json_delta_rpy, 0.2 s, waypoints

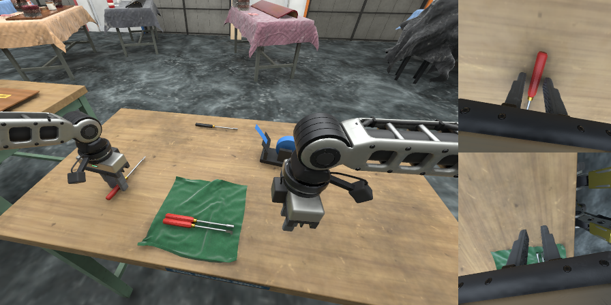R 331 -108 951, 0 0 -100, -100 5 0, 22. L 465 350 864, 0 -1 -100, 23 97 0, 30. Base. Camera 123 4 1326, 73 3 -68, 5 -100 0

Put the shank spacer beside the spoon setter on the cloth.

{"right": {"position": {"x": -0.1, "y": 0.0, "z": 0.0}, "rotation": {"roll": -0.1, "pitch": 0.1, "yaw": 0.0}}, "left": {"position": {"x": 0.3, "y": -0.5, "z": -0.3}, "rotation": {"roll": 0.0, "pitch": 0.0, "yaw": -0.1}}, "base": {"forward": -0.1, "left": 0.1, "turn_left": 0.0}}
